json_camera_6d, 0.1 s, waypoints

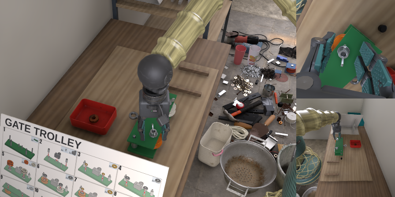R 16 95 986, -1 70 72, -100 0 -1, 50. Camera 875, 1 -70 -72
{"arm": {"position": [0.016, 0.095, 0.986], "rotation": [0.008, 0.715, -0.699, -1.000, 0.002, -0.009], "gripper": 0.050}}

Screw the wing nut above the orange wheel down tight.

{"arm": {"position": [0.017, 0.086, 0.996], "rotation": [0.007, 0.715, -0.699, -1.000, 0.003, -0.006], "gripper": 0.050}}
